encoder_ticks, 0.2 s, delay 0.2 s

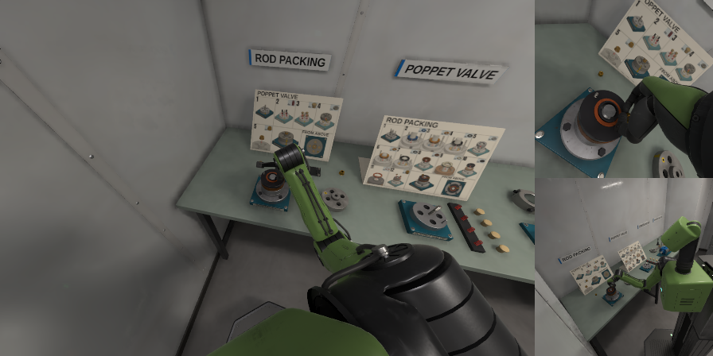R joints 18 19 115 -101 31, 527 -287 107, 0 0 -100, 85 -52 0, 0, tips 21 38 105, 19 56 107, 7 44 70, -10 42 62. Torso joints 735. Base. Head -26 49. Camera 124 -32 638, 59 -29 -75, -44 -90 0
2258,2260,3358,895,2396,0,21,38,105,19,56,107,7,44,70,-10,42,62,735,0,0,2048,1754,2602

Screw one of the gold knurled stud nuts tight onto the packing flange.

2258,2260,3359,890,2399,10,15,30,106,20,65,108,7,44,70,-10,42,62,735,0,0,2046,1754,2602
